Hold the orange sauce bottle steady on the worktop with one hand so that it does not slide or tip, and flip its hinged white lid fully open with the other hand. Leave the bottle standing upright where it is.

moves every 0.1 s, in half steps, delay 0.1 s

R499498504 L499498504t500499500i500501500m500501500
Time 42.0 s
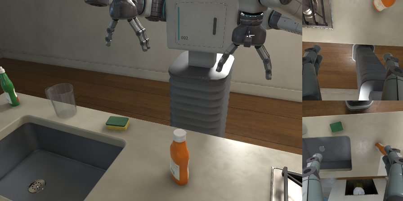C531 R475570461500600500591500459126t500425646i512574647m488574647e440538544 L567587431500600500409500541126t500575645i512426647m488426647e647567461

R504508501494498500500t500506500i500494500m500494500 L493500504497492503500t500494500i500506500m500506500
R512522498487494500500t500512500i500489500m500489500 L485506505494480508500t500488500i500512500m500512500e512492504
R521542493477488501500t500511500i500489500m500489500 L474512504491466516500t500489500i500511500m500512500e520480508
R526556489469484502500t500509499i500490499m500490499 L466518505485456520500t500491500i500511500m500511500e522484509
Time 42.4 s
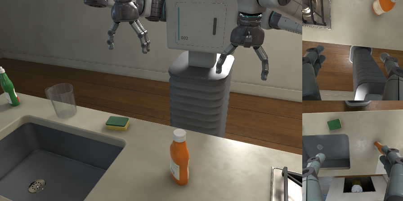C531 R476573460500600495592498462114t500434646i512565647m488565647e438539545 L565588431497600498405498532114t500566646i512435647m488435647e648566462

R530562488465482501500t500507500i500489500m500489500 L460520507484448522500t500493500i500510500m500510500e517500507
R532564487465482501500t500506500i500489500m500489500 L459524509485448524500t500494500i500504500m500504500e512510504
R531564485466482501500t500506500i500495500m500495500 L460522507485448524500t500494500i500504500m500504500
R530566484465480501500t500506500i500496500m500496500 L458524506485446524500t500500501i500504500m500504500
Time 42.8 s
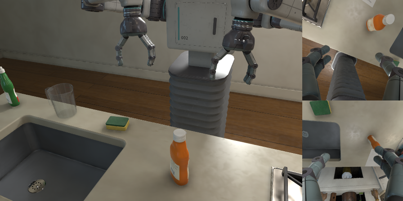C531 R482586456500596471596492475092t500443646i512552647m488552647e432545550 L557593431485597483401484499095t500557646i512445647m488445647e652565463

R530566484465480501500t500507500i500496500m500496500 L459524503485446524500t500488501i500515500m500514500
R530564484465482501500t500505501i500492500m500492500 L460524505485448524500t500499499i500501500m500501500
R530564484465482501500t500498500i500498500m500498500 L460524505484448522500t500493499i500504500m500504500
R530564482464482499500t500502500 L458524506484448522500t500504499i500494500m500494500
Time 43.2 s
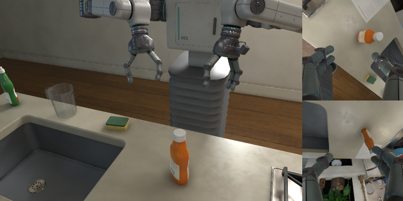C531 R489600451505586449599489490080t500450646i512547647m488547647e428553554 L549598431478592466412466465082t500551646i512452647m488452647e652567463

R528564482464482499500t500511499i500492500m500492500 L459526503484448522500
R529564480465480501500t500502500i500501500m500501500e495540504 L459526503483448525500
R528562478465482501500e499534498 L460526501483448525500
R530564475465482501500t500496500e499540496 L462526500484448522500
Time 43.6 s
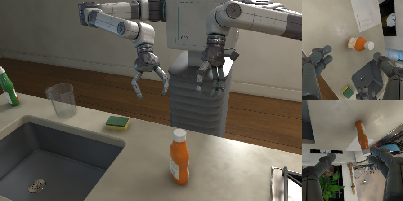C531 R495613446512571430599489506074t500454646i512545647m488545647e425562557 L540604431480583448437449442088t500554646i512448647m488448647e645569461

R529564473465482501500e502556493 L461528498484446522500
R528564472465482501500e505564490 L461530496485446524500
R527560468465482501500e509580491 L464530493485448524500
R526560464465482501500e514604497 L469532489484448522500
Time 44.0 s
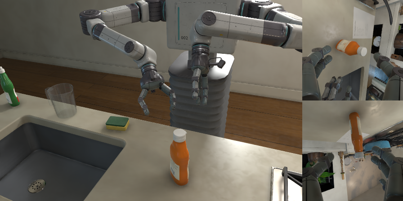C531 R501626440522552417597493521079t500451646i512548647m488548647e425572555 L532610429490574434471434431089t500554646i512448647m488448647e633572458

R522552465469484502500e518608503 L477530487485454520500e437514496
R516536472475488502500e520588504 L485522488489464516500e455496498
R508520480484492501500e516558503 L497512491493476511500e472490499
R504506492
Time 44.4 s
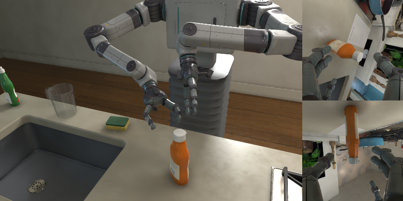C531 R505636433531536412594499533079t500451646i512548647m488548647e428591555 L528616426502567426501426433089t500554646i512448647m488448647e621574457

hold
R503496501
hold
L501498502
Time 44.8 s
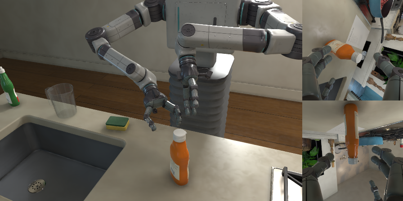C531 R505636432531534411594500533079t500451646i512548647m488548647e429594556 L528616426503567426503426433089t500554646i512448647m488448647e620573456

hold
R501494502 L501496504
hold
hold
hold
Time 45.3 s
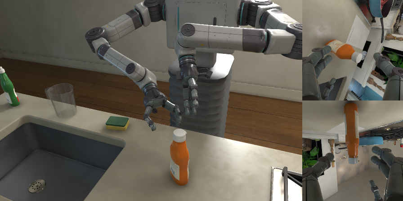C531 R505636432531534411594500533079t500451646i512548647m488548647e429594556 L528616426503567426503426433089t500554646i512448647m488448647e620573457

R509504478t500501500e515516482 L500500487t500494500i500502500m500502500
R516514453t500503500i500498500m500498500e532532464 L501502470t500492500i500508500m500508500
R527526428t500504500e549540446 L499506454500498500500t500494500i500509500m500509500
R530528418500498500500t500510499i500493500m500493500e556522435 L499508446498498501500t500498500i500504500m500504500
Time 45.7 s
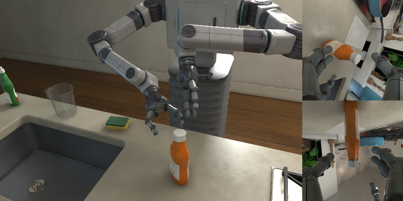C531 R507638426531534411594500533077t500453646i512547647m488547647e432597553 L528616422503567426503426433079t500548646i512452647m488452647e620574456

R534528417t500502500i500496500m500496500e560506427 L497508446498498501500i500503500m500503500
R528522425t500506500i500493500m500493500e557492430 L497504453
R524520446t500499500i500498500m500498500e549492444 L497504465t500498500
R516512461498500501500t500505500i500496500m500496500e539490458 L496500476t500501500i500500499m500500499
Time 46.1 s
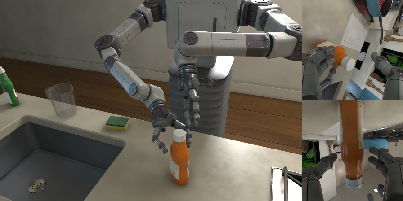C531 R513644409532534412594500534065t500459646i512541647m488541647e443600540 L527618411504567426504426433074t500547646i512456647m488456647e619574456

R509506478t500512498i500491499m500491499 L498500488t500494500i500505500m500505500
R506502487t500503500i500498500m500498500 L498498494t500499500i500501500m500501500
Rt500497500i500501500m500501500 Lt500496500i500504500m500504500
Rt500493500 Lt500500499i500498500m500499500
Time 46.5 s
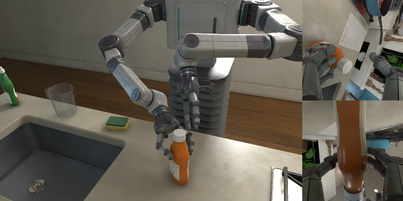C531 R515646404532534412594500534054t500465645i512536647m488536647e449598534 L527619408504567426504425433069t500544646i512459647m488458647e619575457

Rt500496500
Rt500507500i500494500m500494500 Lt500501500i500498500m500498500
Rt500512500i500488500m500488500
Rt500512500i500488500m500488500
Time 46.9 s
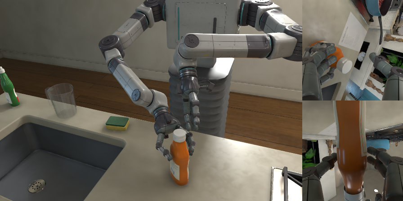C531 R515646404532534412594500534054t500464645i512535647m488535647e449598534 L526619408504567426504425433070t500544645i512457647m488458647e618575457

Rt500503499i500498499m500498499
Rt500512497i500492498m500492498
Rt500523492i500484495m500484495
Rt500527490i500480494m500480494
Rt500528490i500478494m500477494
R501500504
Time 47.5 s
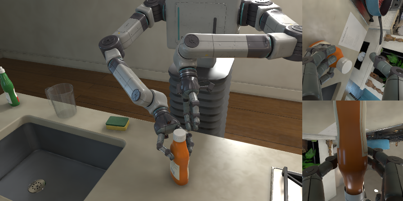C531 R515646404532534412594500534044t500470645i512530646m488531646e449598534 L526619408504567426504425433070t500545646i512457647m488457647e618575457

R501504504
R501506504m500478494
hold
hold
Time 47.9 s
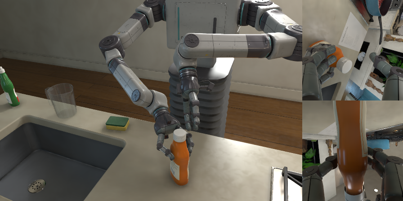C531 R515646404532534412594500534043t500470645i512530646m488530646e449599534 L526619408504567426504425434070t500545646i512457647m488457647e618575457

L499504485
L496508470500498500500
L494506464
L490498470500500500500
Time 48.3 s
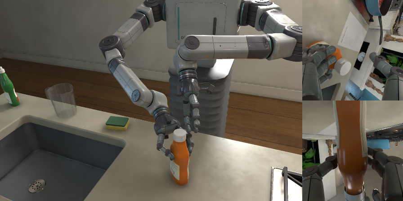C531 R515646404532533412594500534043t500470645i512530646m488530646e449599534 L526620405504567426504426433070t500545646i512457647m488457647e618575457

R500506506 L491496480
L491494492
R502506506 L494488500
L494480500
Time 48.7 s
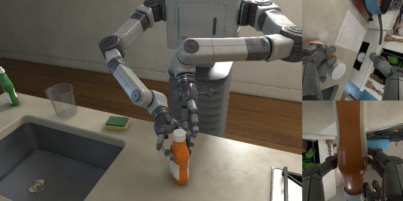C531 R515646404532533412594500534043t500470645i512530646m488530646e449599534 L524620400505567426504426433070t500545646i512457647m488457647e615575457

L494476500
L492472503m500503500
L492468503m500505500
L490462501m500508500
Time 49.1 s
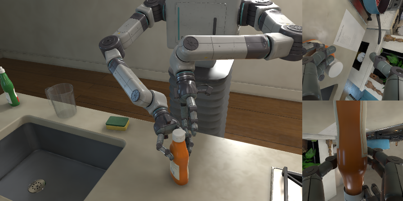C531 R515646404532533412594500534043t500469645i512530646m488530646e449599534 L524618400505567426503426433073t500545646i512457647m488451647e614574457

L480458496m500508500
L472460492
L463470489m500500499
L458480487m500499500
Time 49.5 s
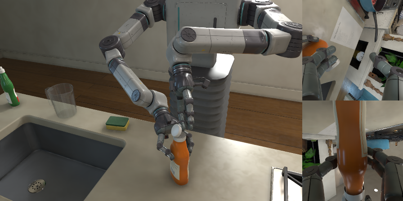C531 R515646404533533412594500535043t500469645i512530646m488530646e449599534 L520610399504567426504426433069t500545646i512457647m488459647e610571457

L457492485m500498500
L460500486
L466510488
L472514491
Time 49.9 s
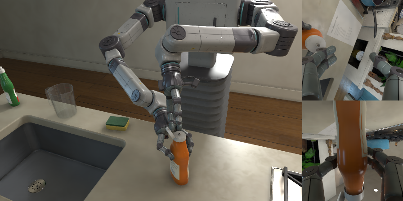C531 R515646404533533412594500535043t500469645i512530646m488530646e449599534 L511608396505567426504426433070t500545646i512457647m488458647e601570458

L481514494
L491508499
R501506504 L501500502
L508490504
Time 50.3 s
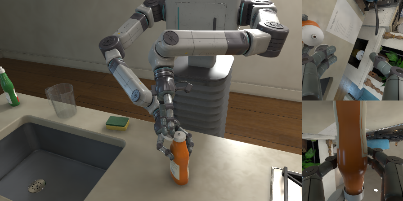C531 R515646404533533412594500535043t500469645i512530646m488530646e449599534 L506611394505567426504426433069t500545646i512457647m488459646e596571460

L515476508m500497500
L520464508
L515472506m500499500
L509486503
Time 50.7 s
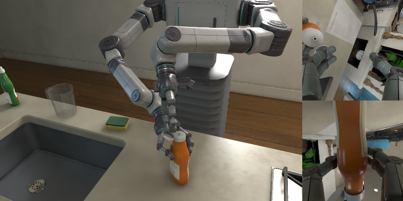C531 R515646404533533412594500535043t500469645i512530646m488530646e449599534 L508608395504567426504426433070t500545646i512457647m488457647e599570459

hold
L501498502
Rt500521494i500484496m500483496 L499496504
R501502504t500507498i500494499m500494499 L501492515
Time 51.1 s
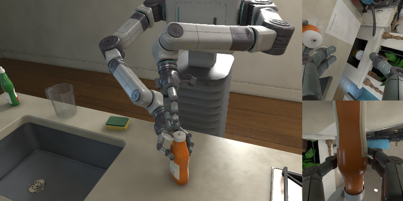C531 R515646404533533412594500535043t500469645i512530646m488530646e449599534 L509606395504567426504426433070t500545646i512457647m488457647e599569459

R501498504t500499500i500501500m500501500 L499488528
Rt500499500m500501500 L499484540
Rt500499500i500502500m500502500 L500480551
Rt500499500i500502500m500502500 L499476555
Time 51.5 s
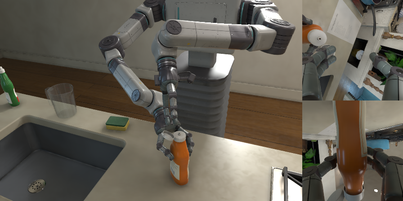C531 R515646404532534412594500534047t500467645i512531646m488531646e449599534 L509605400504567426504426433070t500545646i512457647m488457647e600568458

Rt500495500i500506500m500506500 L499476553
Rt500488500i500511500m500511500 L497478554
Rt500488500i500512500m500512500 L497478556
L497478556e491478503
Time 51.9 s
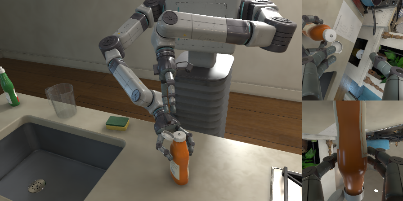C531 R515646404532534412594500534058t500462645i512537646m488537647e449599534 L509601410504567426504425434070t500545646i512457647m488457647e600567458

L498480551e495462504
L499482542
R500496506 L501486534
R492490526 L500494519
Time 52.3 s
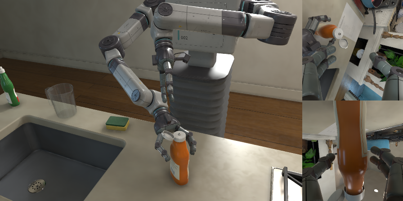C531 R515646404532534412594500534074t500454645i512545646m488545646e449599534 L508597420504566425504425434070t500545646i512457647m488457647e600561459

R483478550
R475466576 L501496502
R468456595e434496573
R465450602e431484578
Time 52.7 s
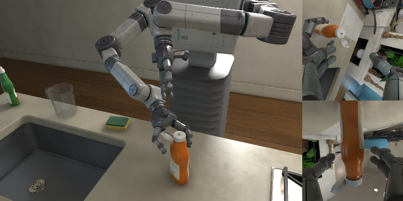C531 R512643413532534412594500534075t500453645i512545646m488545646e442601542 L508596422504567426504426433070t500545646i512457647m488457647e599561459

R467450597e439478575
R477458577
R483464556
R495480529
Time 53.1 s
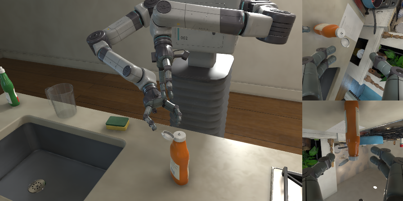C531 R505633432532534411594500534075t500453645i512545646m488545646e430598558 L508596423505567426504426433070t500545646i512457647m488457647e599561459

hold
hold
hold
hold
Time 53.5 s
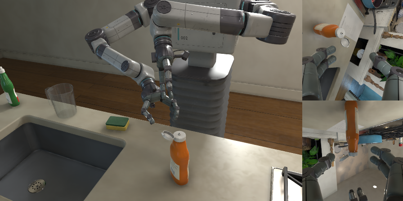C531 R504631435532534412594500534075t500453645i512545646m488545646e428597561 L508596422505567426504426433070t500545646i512457647m488457647e599561459

hold
L503496503
R503498503 L505496503
R503498503 L505496503
hold
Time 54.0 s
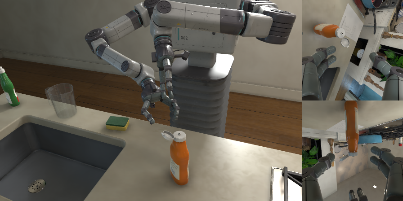C531 R504631436532534412594500534075t500453645i512545646m488545646e428597561 L508596423505567426504426433070t500545646i512457647m488457647e599561459

hold
hold
hold
hold
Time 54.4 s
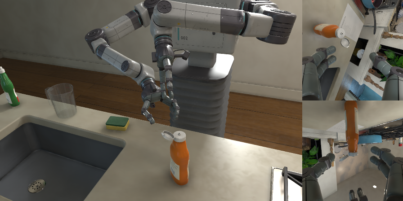C531 R504631436532534412594500534075t500453645i512545646m488545646e428597561 L508596423505567426504426433070t500545646i512457647m488457647e599561459

hold
hold
hold
